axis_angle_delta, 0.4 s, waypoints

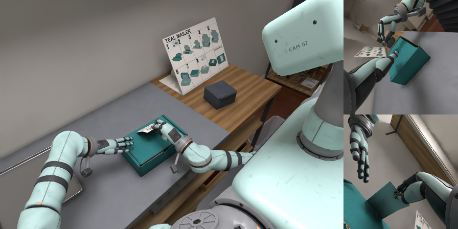R 460 -10 992, 91 -3 -42, 42 12 90, 0, tips 14 35 104, 17 43 105, 2 41 105. L 502 155 932, 11 -11 -99, 5 99 -11, 23, tips 47 -87 62, 22 -117 85, 4 -129 86. Base. Camera 23 332 1575, 52 -51 -68, -70 -71 0

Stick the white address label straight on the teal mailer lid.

right position: -0.4 0.0 -0.9; rotation: 0.07 0.40 0.91 0.2; thumb: 0.1 2.3 -1.2; index: -0.1 -1.5 -0.7; middle: 0.1 -0.7 -0.4
left position: 2.0 -1.0 1.5; rotation: -0.03 0.46 0.89 1.8; gripper: 2.5; thumb: 0.0 0.0 0.0; index: 0.0 -0.2 -0.3; middle: 0.0 0.0 0.0
